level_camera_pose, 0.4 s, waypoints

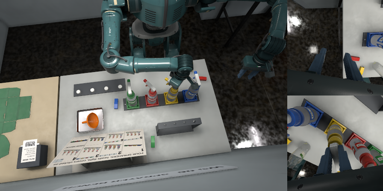R 156 799 347, 0 100 0, -60 0 -80, 15. L 497 767 381, -2 99 -14, -99 0 13, 40. Base. Camera 1021, -1 94 34, 100 1 0
R539700337500600500440500420015 L624692345498599486401500513040 B500500500

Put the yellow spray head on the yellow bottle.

R539700336500600499412500453008
